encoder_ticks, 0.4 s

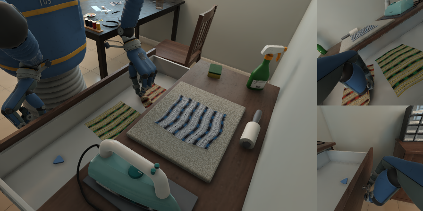R joints 82 7 26 134 52 100 70, 348 -310 48, 53 -4 -85, -5 -100 1, 14, tips 24 40 199, 30 88 200, 11 73 100, -19 70 89. L joints 111 1 11 124 1 51 -9, 538 150 65, 2 -9 -100, -99 15 -3, 0, tips 27 -64 196, 31 -87 198, 11 -72 101, -19 -69 90. Torso joints 311. Camera 1047 -559 730, -36 66 -65, 84 54 8
2986,2128,2346,3570,2642,3183,2848,14,24,40,199,30,88,200,11,73,100,-19,70,89,3310,2063,2169,3461,2057,2633,1950,0,27,-64,196,31,-87,198,11,-72,101,-19,-69,90,311

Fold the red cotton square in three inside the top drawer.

2988,2130,2345,3574,2639,3182,2851,0,33,75,189,36,55,185,11,73,101,-19,70,90,3298,1946,2204,3445,2192,2654,1925,0,28,-73,193,32,-80,196,11,-72,101,-19,-69,90,311
